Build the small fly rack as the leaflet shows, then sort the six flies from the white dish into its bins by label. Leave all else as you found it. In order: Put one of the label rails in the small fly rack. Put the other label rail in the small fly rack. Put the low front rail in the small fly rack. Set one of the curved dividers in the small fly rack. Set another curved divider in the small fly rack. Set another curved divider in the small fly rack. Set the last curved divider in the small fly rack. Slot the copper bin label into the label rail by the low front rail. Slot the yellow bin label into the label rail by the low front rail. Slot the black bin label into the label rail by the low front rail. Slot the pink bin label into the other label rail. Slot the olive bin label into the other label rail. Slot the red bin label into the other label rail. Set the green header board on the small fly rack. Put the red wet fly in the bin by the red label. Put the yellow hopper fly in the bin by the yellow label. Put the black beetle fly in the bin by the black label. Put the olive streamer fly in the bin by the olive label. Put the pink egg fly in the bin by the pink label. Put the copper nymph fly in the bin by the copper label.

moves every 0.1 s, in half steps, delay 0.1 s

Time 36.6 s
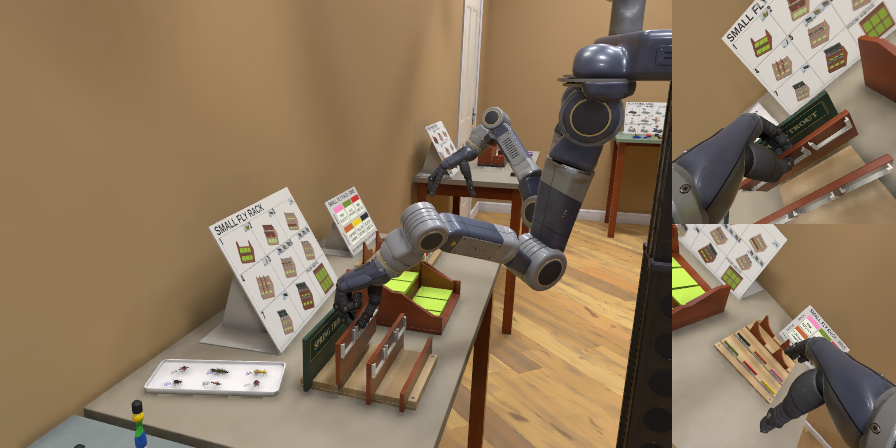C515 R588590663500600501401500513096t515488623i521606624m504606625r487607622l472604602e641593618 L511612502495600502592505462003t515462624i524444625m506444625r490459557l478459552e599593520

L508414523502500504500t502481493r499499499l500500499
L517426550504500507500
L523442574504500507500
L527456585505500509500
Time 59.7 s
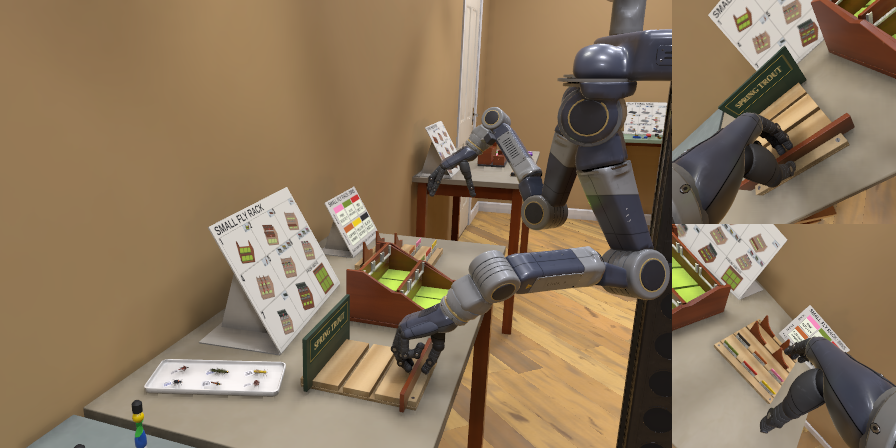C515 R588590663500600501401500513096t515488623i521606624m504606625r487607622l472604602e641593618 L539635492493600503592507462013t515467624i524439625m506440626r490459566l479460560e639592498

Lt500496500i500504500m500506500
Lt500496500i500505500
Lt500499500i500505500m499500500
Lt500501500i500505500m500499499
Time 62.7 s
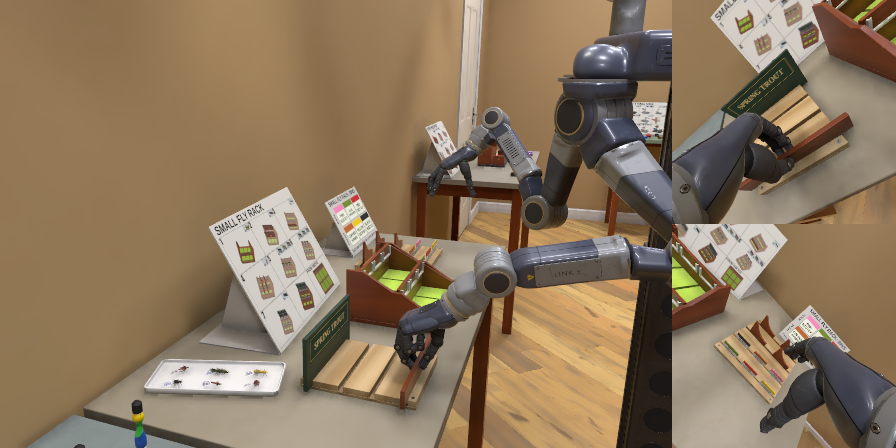C515 R588590663500600501401500513096t515488623i521606624m504606625r487607622l472604602e641593618 L539631491494600503592507462003t515463624i524445625m505445626r490458556l478459551e640572458

L524442551504500507500
L534456575504500507500
L538472586505500509500
L538482591506500511500
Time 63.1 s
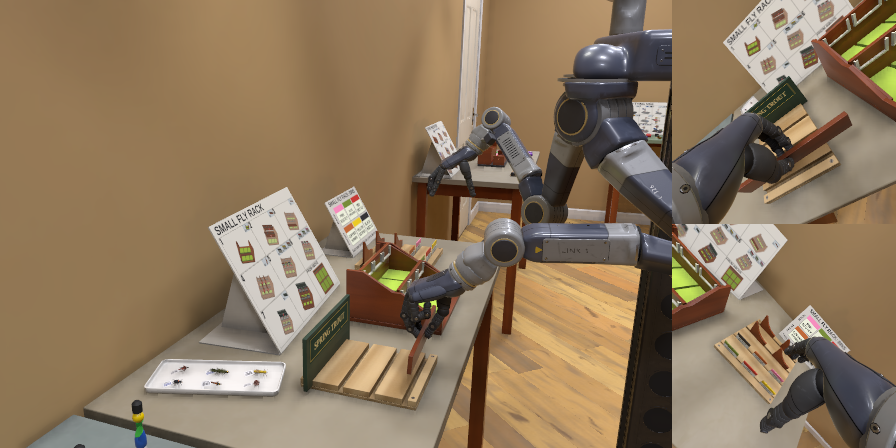C515 R588590663500600501401500513096t515488623i521606624m504606625r487607622l472604602e641593618 L543619501489599505592512462003t515463624i524445625m505446625r490457556l478459551e645573461

L537486593506500511500
L537490593506500511500
L539492592506500511500e530506541
L541494591506500511500
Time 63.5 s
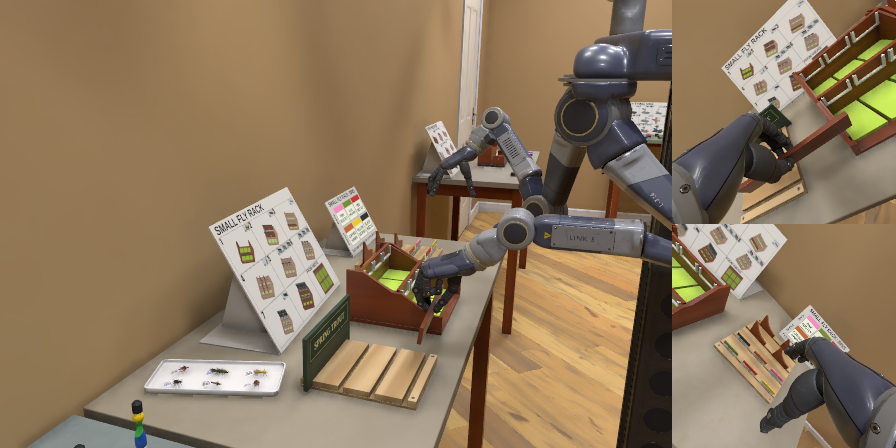C515 R588590663500600501401500513096t515488623i521606624m504606625r487607622l472604602e641593618 L551616524480598509590522463003t515463624i524445625m505446625r490457556l478459551e655576474

L542494589506500511500
L544494588506500511500
L543494590506502508500
L542496593506502508500
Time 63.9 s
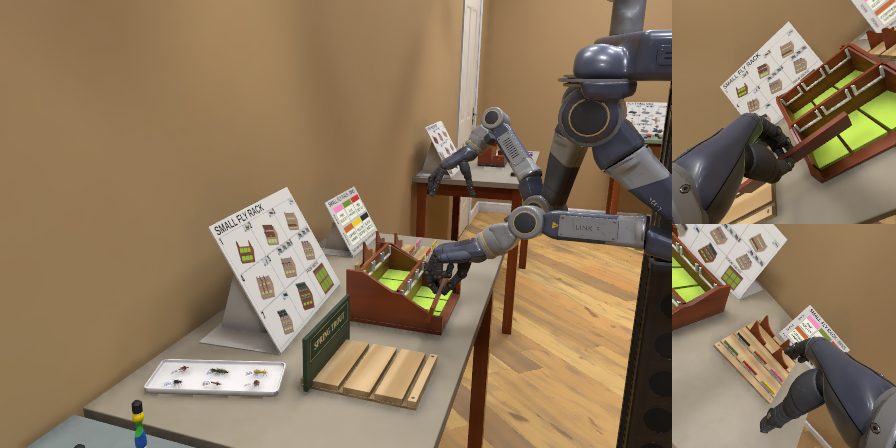C515 R588590663500600501401500513096t515488623i521606624m504606625r487607622l472604602e641594618 L560615544472595512589531465003t515463624i524445625m505446625r490457556l478459551e663576486

L542500593506502511500
L539506583506502511500
L532518567505500509500e530480554
L521526545504500507500e519486540
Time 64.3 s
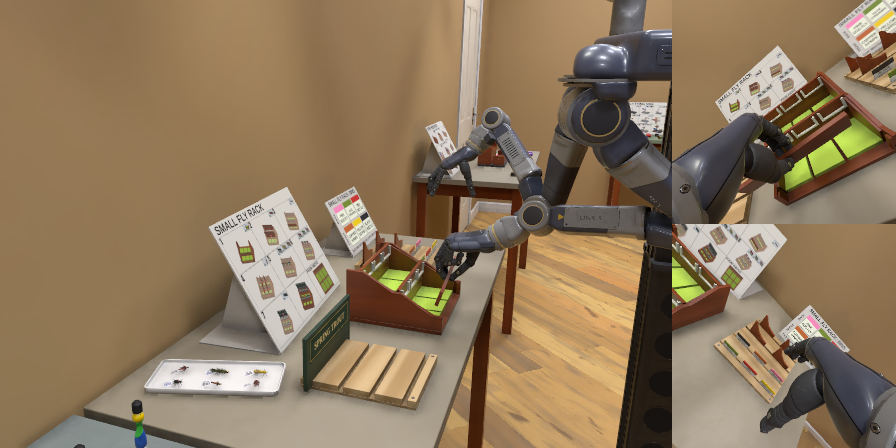C515 R589590663500600501401500513096t515488623i521606624m504606625r487607622l472604602e641594618 L568615564465592516586538466003t515463624i524445625m505446625r490457556l478459551e671572501

L510528520504502503500t501481493i497510496m500511494e508492525
L504522503e503498510
hold
hold
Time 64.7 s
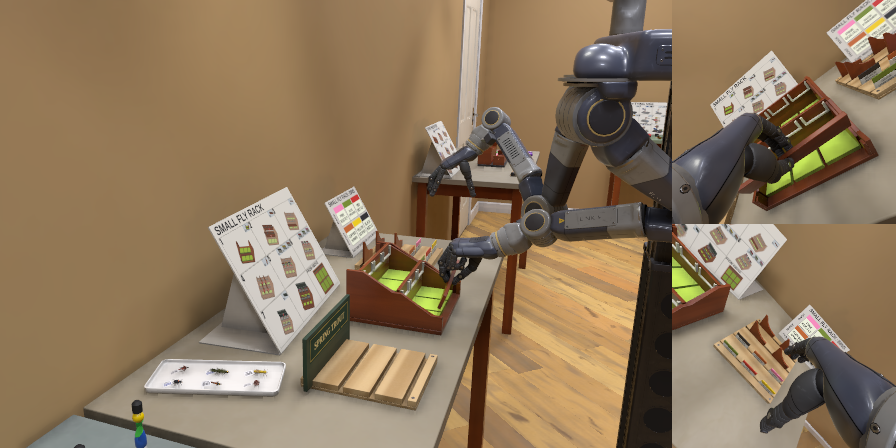C515 R589590663500600501401500513096t515488623i521606624m504606625r487607622l472604602e641593618 L569621568464592517585540467003t515463624i523445625m505446625r490457556l478459551e672571504

hold
hold
hold
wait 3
L501502497500504500500
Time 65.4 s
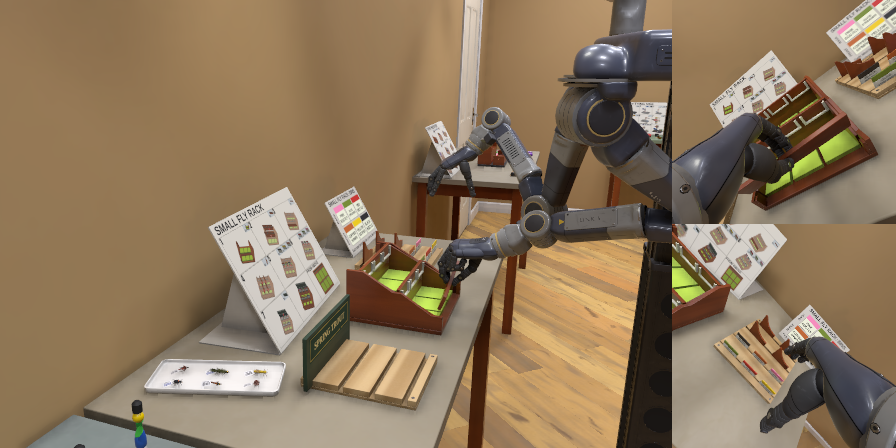C515 R589590663500600501401500513096t515488623i521606624m504606625r487607622l472604602e641594618 L569621568464592518585540466003t515463624i523445625m505446625r490457556l478459551e672571504

L502506499501510497500
L500510500501510497500
L500514500
L503514496499500498500
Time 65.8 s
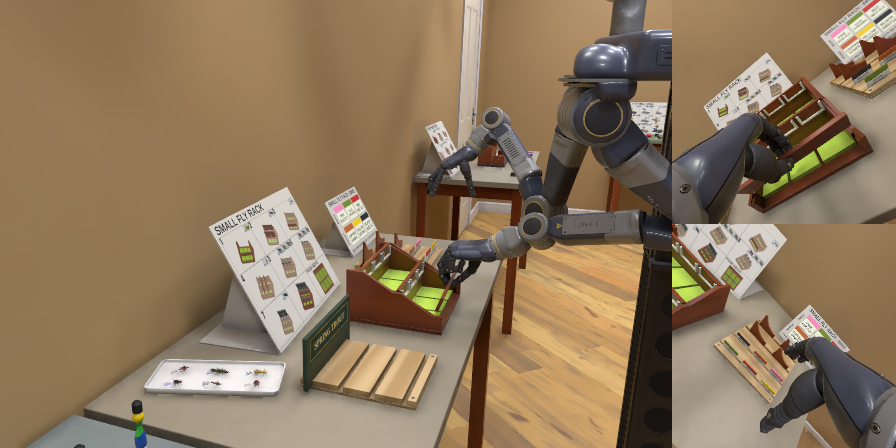C515 R589590663500600501401500513096t515488623i521606624m504606625r487607622l472604602e641594618 L569622568466592520584539462003t515463624i523445625m505446625r490457556l478459551e668574498

L505510497499498498500t500481493i498509497
L504506498500498500500
L503504496
hold
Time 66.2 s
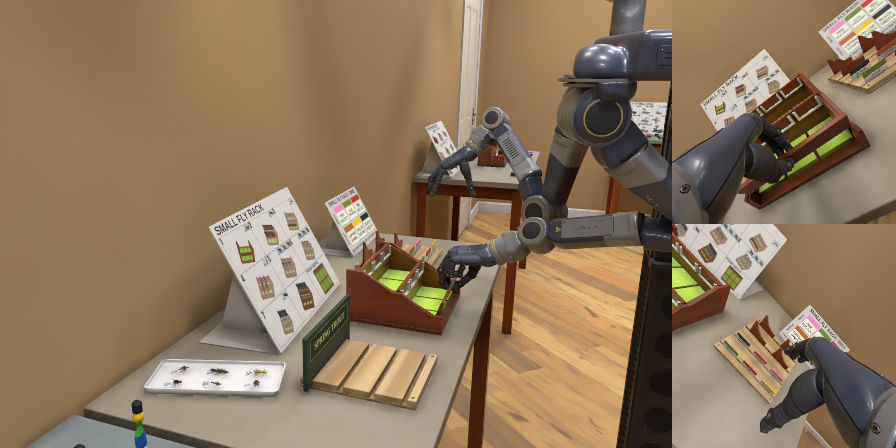C515 R589590663500600501401500513096t515488623i521606624m504606625r487607622l472604602e641594618 L570625568467592519584538462003t514463624i523445625m505446625r490457556l478459551e669574500

L499502494
L500504496498500501500
L500506496495500503500
L501506497494502501500
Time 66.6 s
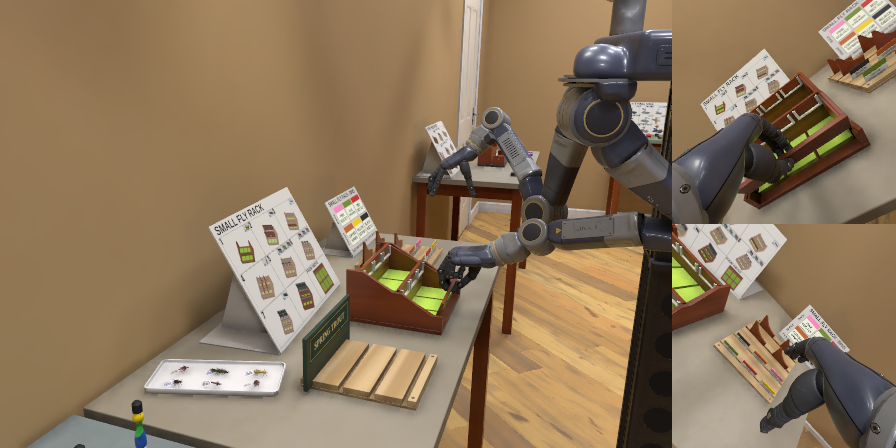C515 R589590663500600501401500513096t515488623i521606624m504606625r487607622l472604602e641594618 L570626568466592518584539462003t514463624i523445625m505446625r490457556l478459551e669574501

L501504497494502497500
L496502497492502489500
L493502499489502479500
L492504502486500473500
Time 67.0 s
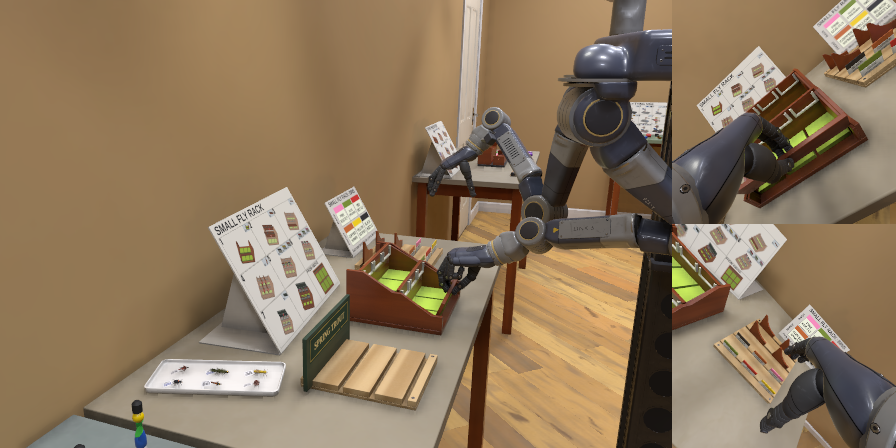C515 R589590663500600500401500513096t515488623i521606624m504606625r487607622l472604602e641594618 L570626568470594514585534459003t514463624i523445625m505446625r490457556l478459551e666577498

L490508503488500472500
L494508501492500480500
hold
L502498499499500498500
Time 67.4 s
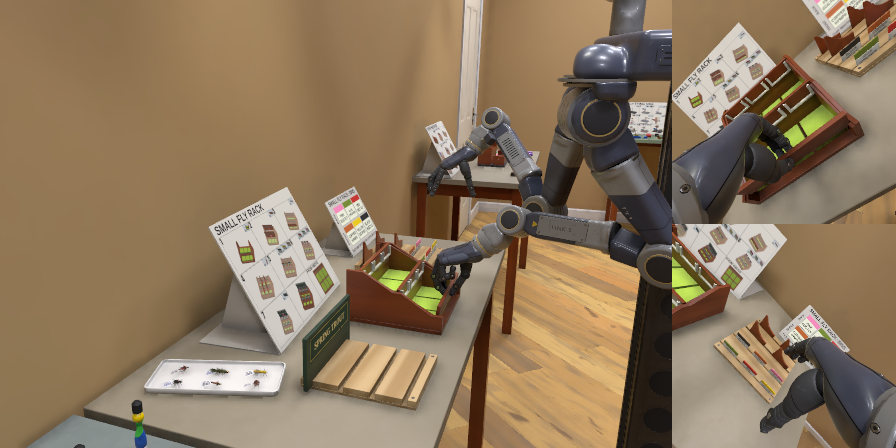C515 R588590663500600501401500513096t515488623i521606624m504606625r487607622l472604602e641594618 L568628569488599506589514457003t514463624i523445625m505446625r490457556l478459551e654586499

hold
hold
L501504497497500495500
L499510498496500488500
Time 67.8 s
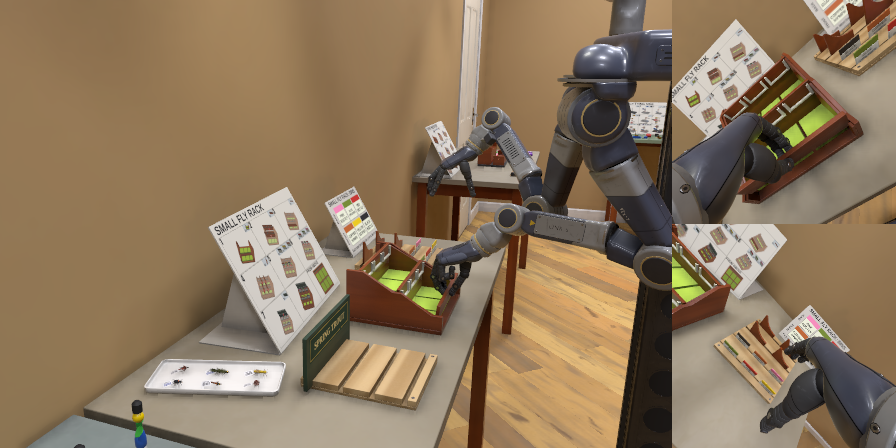C515 R589590663500600501401500513096t515488623i521606624m504606625r487607622l472604602e641594618 L568628569488599506589513457003t514463624i523445625m505446625r490457556l478459551e652586499

L498518501494500485500
L498524501493500486500t499482493
L502522499495500491500
L504516498t499486495i499507497m500509495
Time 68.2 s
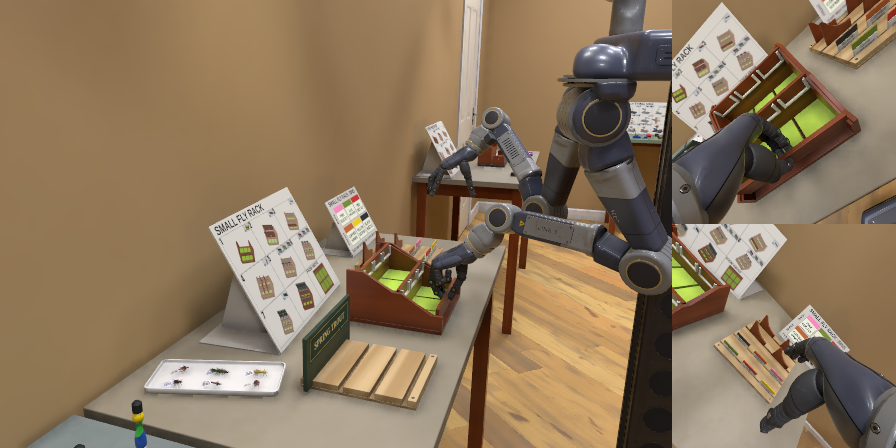C515 R588590663500600501401500513096t515488623i521606624m504606625r487607622l472604602e641594618 L568632569497600502590503456003t514463624i523445625m505446625r490457556l478459551e647589501

Lt500495499i500503499m500503499
L504500498t500501500i500499500m500499500
Lt500502500i500498500m500498500
Lt500503500i499497500m500497500
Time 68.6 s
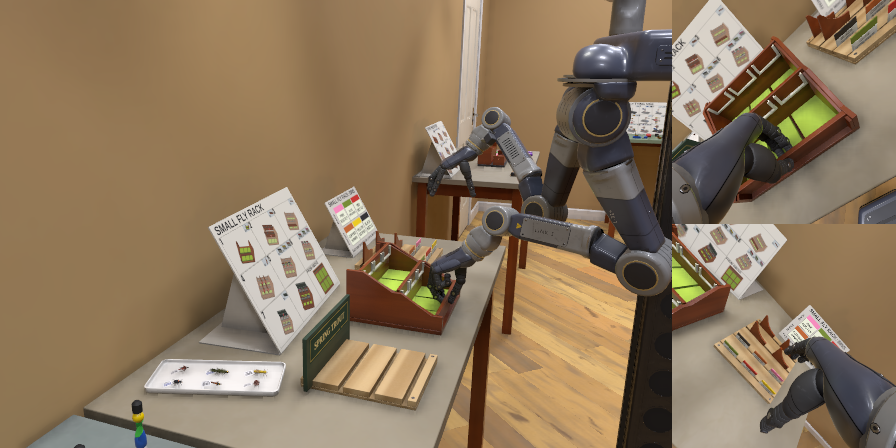C515 R589590663500600501401500513096t515488623i521606624m504606625r487607622l472604602e641594618 L568633569499600501590502457006t514464625i523443626m505444626r490457556l478459551e646590501

Lt500504500i499496500m500497500
Lt501508500i500491500m500490500r500501502l500501503
Li501493500m501492500r500502506
Lt501504500r500500505l501502506
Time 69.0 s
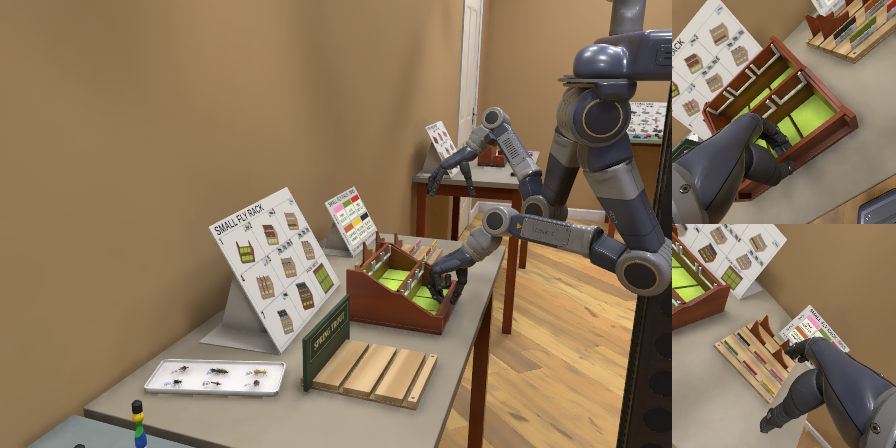C515 R589590663500600501401500513096t515488623i521606624m504606625r487607622l472604602e641594618 L568634569499600501590501456015t514469624i522438626m505440625r490458557l478459551e647590501

Li501499500r500501503l501501503
Lr500500502
Ri501500500r500494501l500499500 Lm501500500r500500502l500500502
Ri502500500m501500500r500467498l502482507 Lr500500502
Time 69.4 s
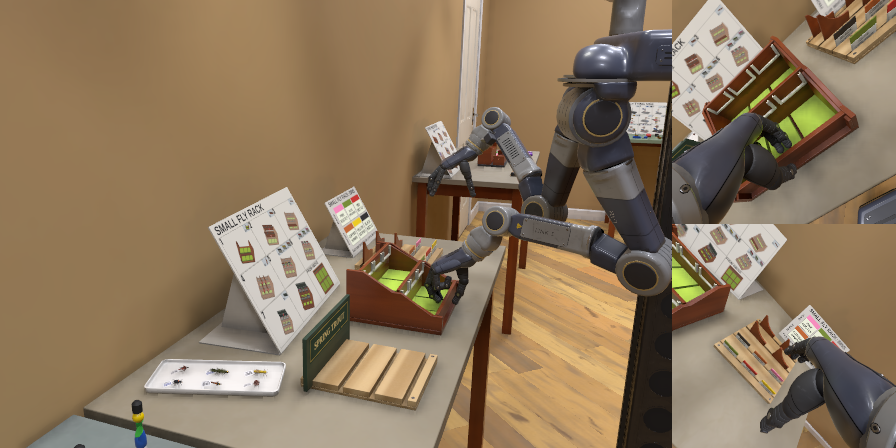C515 R589590663500600501401500513096t515488623i521606624m504606625r487605622l472604602e641594618 L568633569499600501590502456024t515473624i523434626m506434625r490459563l479461556e647590501

Rm502500500r502438474l505451500 Lr500500502
Ri502500500r502445453l507438474 Lr500500502l500500502
Rr503470452l505457455 Lr500500502
Rl503485459 Lr500501501
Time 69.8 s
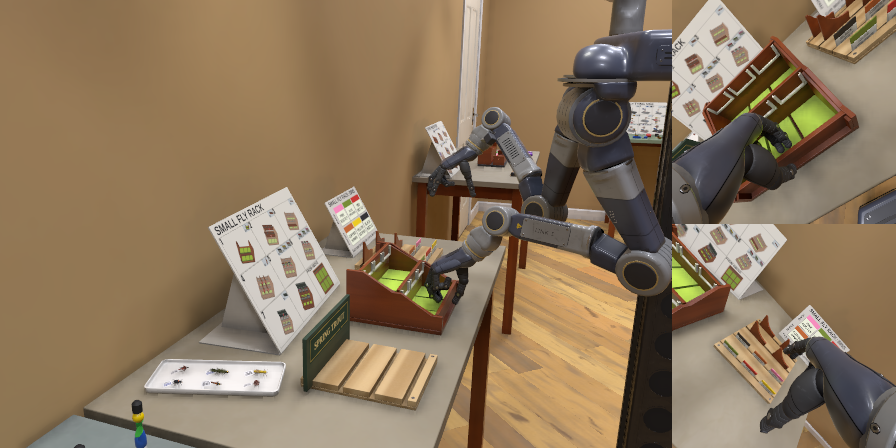C515 R589590663500600501401500513096t515488623i524605624m506606625r490542586l478544591e641594618 L568633569499600501590502457024t515473624i523434626m507434625r490459565l478461559e647590501

Rl500499480 Lr500501501
Rl501500494
R498496496498500501500t500507501i500490501m500492500r500501496l500500498 L501494497
R493490495498502501500t500512501i500485501m500488500 L501484497
